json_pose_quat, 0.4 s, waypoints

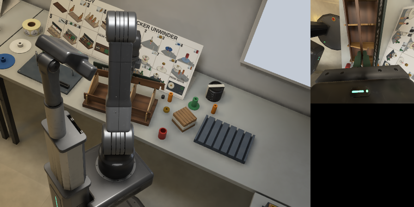R 334 305 208, 0 -1 -100, 76 65 0, 5. Base. Camera -449 -678 1507, 46 46 -76, 79 -60 11
{"arm": {"position": [0.334, 0.305, 0.208], "rotation": [0.004, 0.418, 0.909, -0.004], "gripper": 0.005}, "base": [0.000, 0.000, 0.000]}

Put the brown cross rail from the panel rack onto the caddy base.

{"arm": {"position": [0.323, 0.341, 0.182], "rotation": [0.002, 0.452, 0.892, -0.002], "gripper": 0.000}}
